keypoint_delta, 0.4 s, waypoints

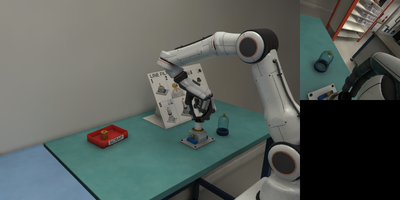R 223 487 1172, 3 100 0, 97 -3 -23, 18, tips 21 46 176, 34 85 178, 8 86 178, -14 60 80, -31 59 73. Base. Camera 614, 0 33 94, 100 0 0

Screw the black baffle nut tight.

R502501506521499504467500479t504523492i498489496m500489495r500500500l501499501 B500500500
